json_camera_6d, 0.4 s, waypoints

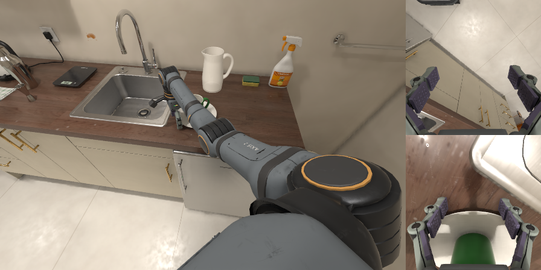R -125 -71 801, 0 65 76, -40 -70 60, 82. L -479 205 242, 0 65 76, -80 45 -39, 106. Camera 574, 0 -65 -76
{"right": {"position": [-0.125, -0.071, 0.801], "rotation": [-0.919, 0.300, -0.258, -0.395, -0.700, 0.595], "gripper": 0.082}, "left": {"position": [-0.479, 0.205, 0.242], "rotation": [0.596, 0.611, -0.521, -0.803, 0.452, -0.388], "gripper": 0.106}}

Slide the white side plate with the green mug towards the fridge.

{"right": {"position": [-0.063, -0.098, 0.825], "rotation": [-0.994, 0.085, -0.074, -0.113, -0.758, 0.643], "gripper": 0.082}, "left": {"position": [-0.478, 0.204, 0.243], "rotation": [0.596, 0.612, -0.521, -0.803, 0.451, -0.389], "gripper": 0.106}}
